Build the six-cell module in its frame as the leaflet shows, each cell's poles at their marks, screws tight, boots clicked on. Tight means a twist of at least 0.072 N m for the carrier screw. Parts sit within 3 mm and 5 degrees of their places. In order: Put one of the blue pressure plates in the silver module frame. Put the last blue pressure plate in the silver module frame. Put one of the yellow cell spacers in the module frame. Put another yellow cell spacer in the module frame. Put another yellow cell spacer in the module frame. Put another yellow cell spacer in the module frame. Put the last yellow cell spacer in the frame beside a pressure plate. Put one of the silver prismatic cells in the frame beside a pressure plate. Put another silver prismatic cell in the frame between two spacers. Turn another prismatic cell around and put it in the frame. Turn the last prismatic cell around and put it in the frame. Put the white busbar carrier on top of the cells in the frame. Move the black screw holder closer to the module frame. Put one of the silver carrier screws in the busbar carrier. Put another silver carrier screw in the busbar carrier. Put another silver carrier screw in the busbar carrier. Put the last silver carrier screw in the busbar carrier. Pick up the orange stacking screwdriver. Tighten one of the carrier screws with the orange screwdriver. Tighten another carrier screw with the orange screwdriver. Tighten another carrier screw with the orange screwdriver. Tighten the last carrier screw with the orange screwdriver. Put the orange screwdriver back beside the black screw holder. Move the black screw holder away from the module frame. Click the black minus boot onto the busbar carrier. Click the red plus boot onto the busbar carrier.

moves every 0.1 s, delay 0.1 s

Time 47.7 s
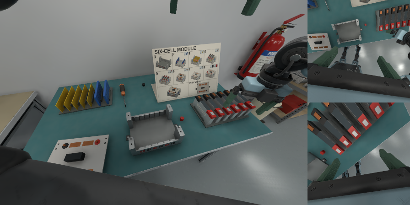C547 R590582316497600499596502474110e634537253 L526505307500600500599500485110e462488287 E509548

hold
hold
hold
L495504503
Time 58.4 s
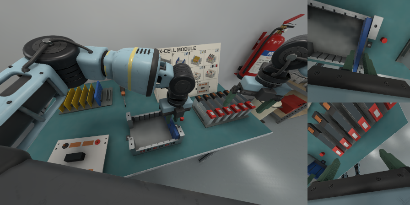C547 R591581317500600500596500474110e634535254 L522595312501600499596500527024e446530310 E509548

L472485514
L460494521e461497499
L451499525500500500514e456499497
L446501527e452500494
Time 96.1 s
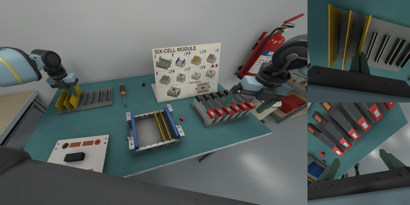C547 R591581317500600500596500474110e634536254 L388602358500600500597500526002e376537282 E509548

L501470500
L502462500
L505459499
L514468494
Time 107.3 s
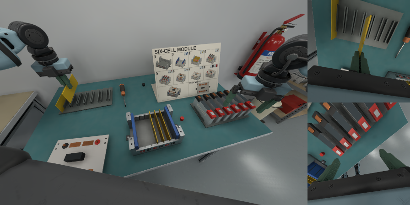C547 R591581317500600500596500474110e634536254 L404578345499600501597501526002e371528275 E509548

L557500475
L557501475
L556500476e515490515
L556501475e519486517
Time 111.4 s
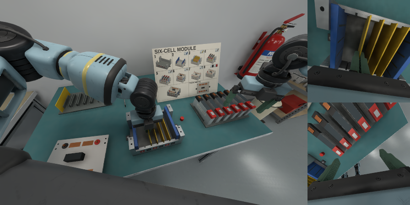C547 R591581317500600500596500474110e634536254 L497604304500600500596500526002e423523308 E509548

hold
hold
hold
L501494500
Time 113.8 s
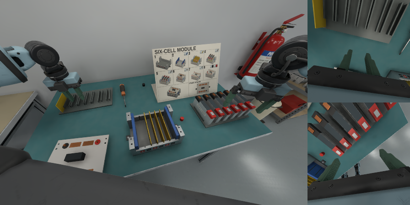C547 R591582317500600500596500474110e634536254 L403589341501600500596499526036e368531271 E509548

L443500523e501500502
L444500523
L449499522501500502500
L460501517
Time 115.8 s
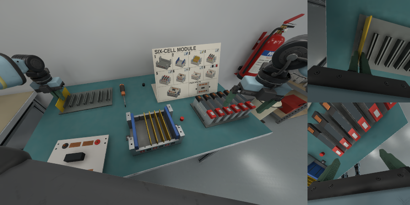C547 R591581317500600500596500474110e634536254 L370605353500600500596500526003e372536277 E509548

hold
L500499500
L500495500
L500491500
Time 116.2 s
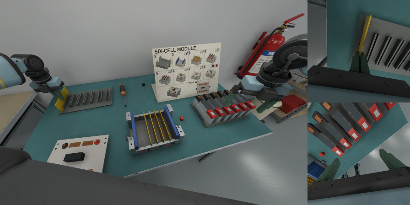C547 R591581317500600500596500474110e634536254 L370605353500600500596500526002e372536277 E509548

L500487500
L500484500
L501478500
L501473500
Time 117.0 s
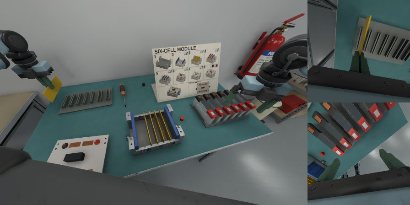C547 R591581317500600500596500474110e634536254 L371583353500600500596500526002e371531275 E509548

L533488487
L544497481500500499500
L551499478
L555499476e497498495
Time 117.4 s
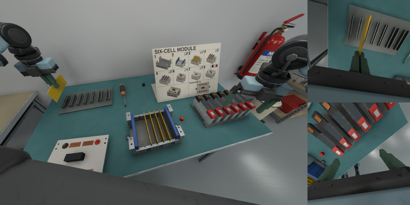C547 R591581317500600500596500474110e634536254 L387578346500600500597500526002e369529272 E509548

L557500476e500494498
L558500476
L558501476
L557500476
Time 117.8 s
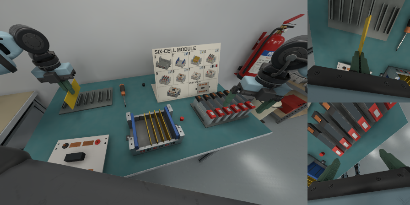C547 R591582317500600500596500474110e634536254 L411578336499600500597501526002e369528271 E509548

L557500476e512490514
L558500476e517486518
L558500476e521485521
L558500476e524486523
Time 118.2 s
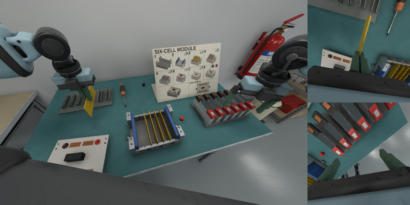C547 R591581317500600500596500474110e634536254 L436578325499600500596501526002e374523277 E509548

L557500476e529486525
L556500476e533485525
L558500476e539484526
L557500476e543485525
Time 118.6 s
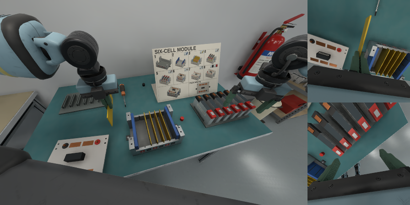C547 R591581317500600500596500474110e634536254 L461578315499600500597501526002e387517288 E509548

L554500477e545486522
L550501479e544490519
L541508484e538494515
L528517488
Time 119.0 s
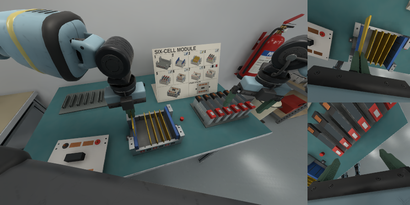C547 R591582317500600500596500474110e634536254 L484579305500600500597500526002e406511298 E509548

L515525493
L506531497
L501526500
L500517500
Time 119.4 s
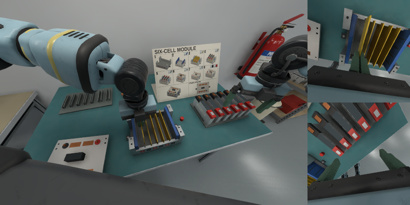C547 R591581317500600500596500474110e634536254 L490590303500600500597500526002e416514303 E509548

L500508500
hold
hold
L500502500
L499504500
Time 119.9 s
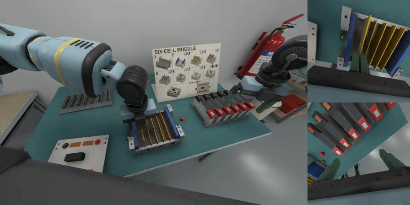C547 R591581317500600500596500474110e634536254 L490594303500600500597500526002e416516304 E509548

L499504500501500500500
L500503500
L500504500
L500506500
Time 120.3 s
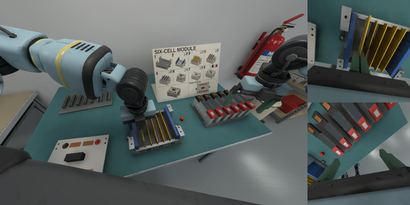C547 R591581317500600500596500474110e634536254 L490595303500600501597500526002e416518304 E509548

L500506500
L500505500
L500503500
hold
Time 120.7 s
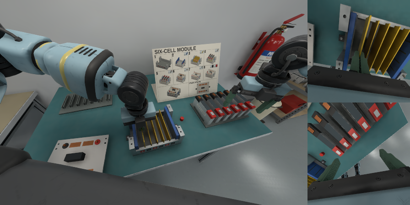C547 R591582317500600500596500474110e634536254 L490598303500600501597500526002e417519305 E509548

hold
hold
L500503500
L500506499499500500500
L500511499e502504502
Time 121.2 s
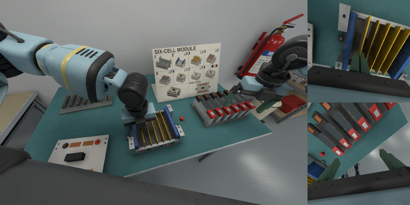C547 R591581317500600500596500474110e634536254 L490599303500600500597500526002e417519305 E509548

L500515500e504506503
L500514500e504505502
L500511500500500500513e502505502
hold
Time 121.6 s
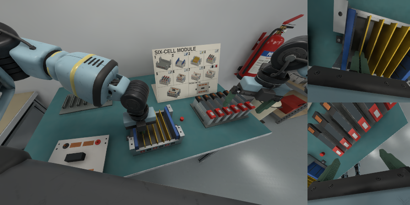C547 R591582317500600500596500474110e634535254 L490605303500600500597500526004e418521306 E509548

hold
hold
L500500500
L500494500
L500485500
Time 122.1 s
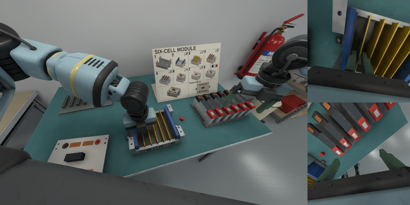C547 R591581317500600500596500474110e634536254 L490605303500600500597500526015e418522306 E509548

L499473500
L496465500
L485469500
L473477500e470488485
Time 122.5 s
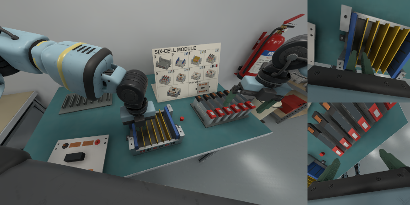C547 R591581317500600500596500474110e634536254 L489594303500600500597500526015e415517304 E509548

L458485500e457494479
L447491499e446503473
L440494498e440511466
L437493498e441514459
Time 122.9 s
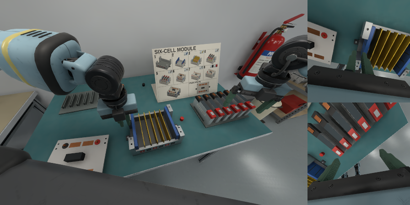C547 R591582317500600500596500474110e634536254 L472587302500600500597500526015e397515295 E509548

L437493498e444519454
L437493499e448524449
L437494499e455533448
L437493499
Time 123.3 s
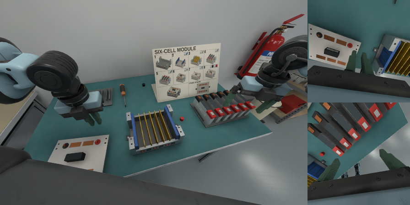C547 R591582317500600500596500474110e634536254 L441584302501600500597499526015e367528268 E509548

L442494500
L451495500
L466496500
L479498501
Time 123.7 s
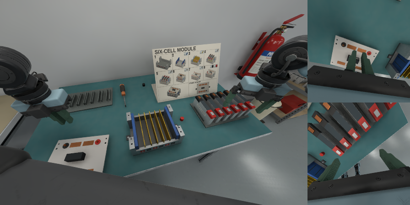C547 R591582317500600500596500474110e634536254 L420581301501600500597499526015e360538253 E509548

L490499501
hold
hold
hold
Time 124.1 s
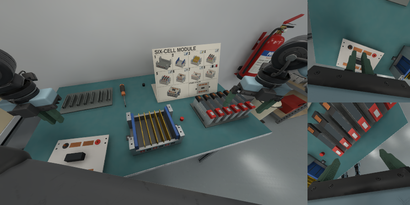C547 R591582317500600500596500474110e634536254 L414581301500600500597500526015e358540249 E509548

B500498502
B499492509
B499485519
B499477527
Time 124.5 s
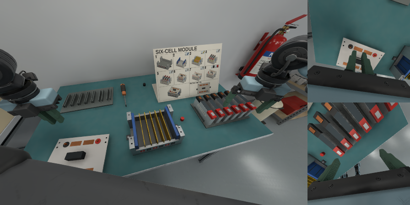C547 R591582317500600500596500474110e634536253 L414581301500600500597500526015e359540250 E509548

B499472533
B499469536
B499470536
B498472533
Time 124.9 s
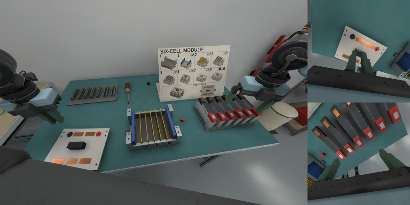C547 R591582317500600500596500474110e633536253 L414581301500600500597500526015e357540252 E509548

B498476528
L499500500 B499483520
B500492511
hold
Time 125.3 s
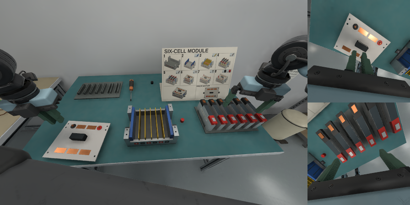C547 R591582317500600500596500474110e633536254 L414580301500600500597500526015e357540250 E509548

hold
hold
hold
hold
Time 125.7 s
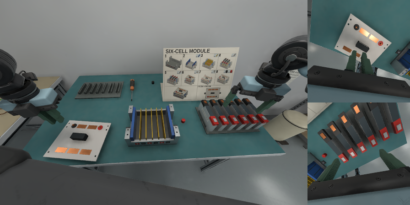C547 R591582317500600500596500474110e634536254 L414581301500600500597500526015e358540249 E509548

hold
hold
R495500502500498500500 L501501500500495500500
R489501505500495500460 L502503499500487500531
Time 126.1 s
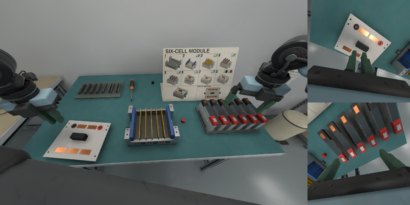C547 R591582317500600500597500474110e634536254 L414581301500600500596500527015e358540249 E509548

R480502509500490500460 L504506498500476500500
R471503513500486500460 L506509497500466500500
R467504515500485500460 L507511497500457500500
R468507514500485500461 L508512496500451500500
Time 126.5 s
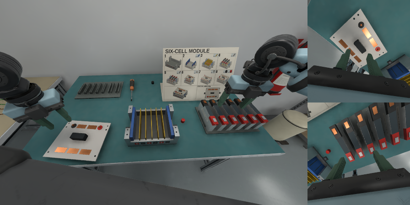C547 R580583322500600500600500490070e629536260 L416584300500600500577500564046e358540250 E509548

R476513510500488500500 L509511496500452500500
R485517507500493500500 L508511497500458500500
R493517504500496500500 L506515497500469500500
R498513501 L503519498500480500500
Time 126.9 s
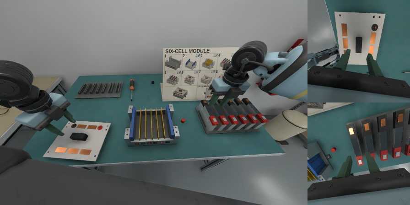C547 R571589326500600500600500506038e623538268 L420589299500600500520500598046e359540251 E509548

R500507500 L501519499500489500500
L501515499
L500509499
hold
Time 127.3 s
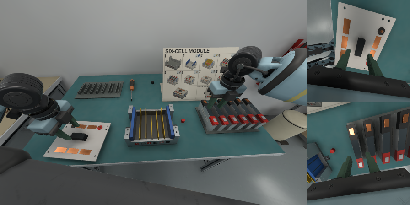C547 R571591326500600500600500506038e622540269 L420597298500600500506500600046e359541251 E509548

hold
hold
R499507500
R498514500
R497518500e500504500
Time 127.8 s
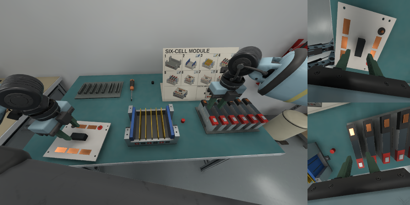C547 R571592326500600500600500506038e622541269 L420597298500600500506500600046e359542251 E509548

R498517500500501500500
R499516500
R500515500500500501462
R500509500
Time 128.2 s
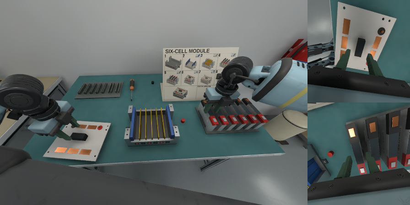C547 R570600326500600500600500506038e622543269 L420597298500600500506500600046e359542251 E509548

hold
hold
hold
R500496500
R500491500
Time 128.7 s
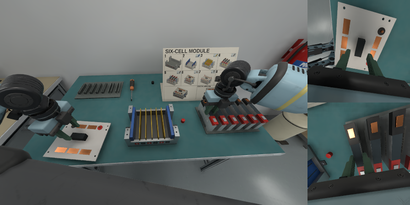C547 R570602326500600500600500506022e622544269 L420597298500600500506500600046e359542251 E509548

R500485500
R500481500
R500474500
R499468500
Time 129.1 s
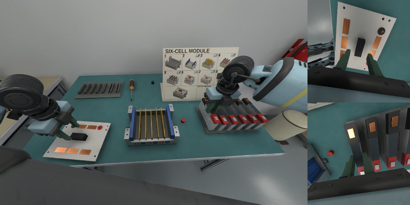C547 R570597326499600499600501506022e622542269 L420597298500600500506500600046e359542251 E509548

R499461500
R497457500
R489462498
R479474496
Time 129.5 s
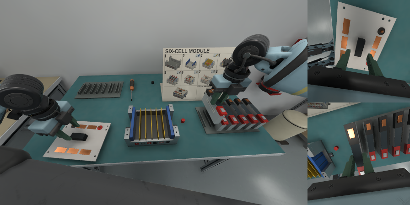C547 R569581326499600500600501506022e621536269 L420597298500600500506500600046e359542251 E509548

R465486495e482488514
R452494493
R444498492
R440499491
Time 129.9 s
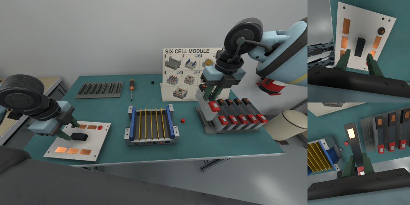C547 R555575323499600500600501506022e614531275 L420597298500600500506500600046e359542251 E509548

R439499490 L500500500
R440499490500500499500
R439498491e453492519
R439498491e453491515
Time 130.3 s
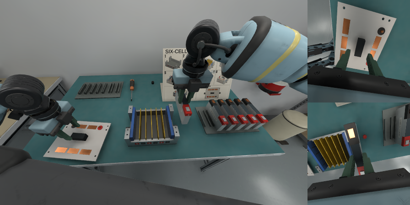C547 R528575319500600499600500506022e596530285 L420597298500600500506500600046e359542251 E509548

R439498491
R441498490
R443498491
R450500492
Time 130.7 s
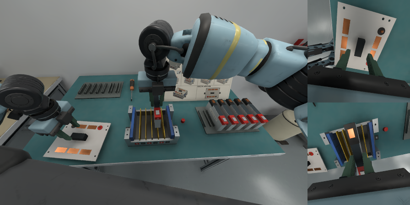C547 R501575314500600499600500506022e574527291 L420597298500600500506500600046e359542251 E509548

R461504494
R475509496
R488512498
R497512500
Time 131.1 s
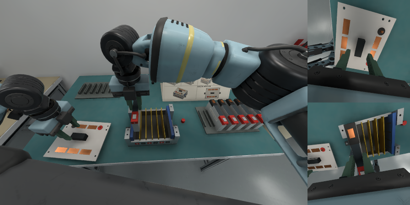C547 R484577312500600499600500506022e558528291 L420597298500600500506500600046e359542251 E509548

R500507500
hold
hold
R501500499
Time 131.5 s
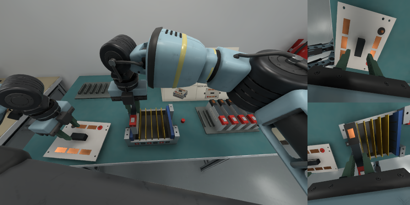C547 R483581311500600499600500506022e557530292 L420597298500600500506500600046e359542251 E509548

R501502498501500501500
R501503498
R500503499
R499506500
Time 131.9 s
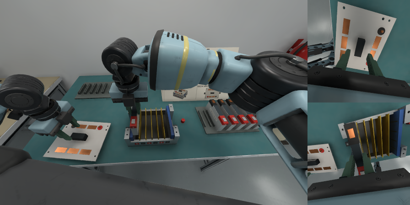C547 R483582311499600500600501506022e558531292 L420597298500600500506500600046e359542251 E509548

R499510500
R500513500
R501514500
R501514500
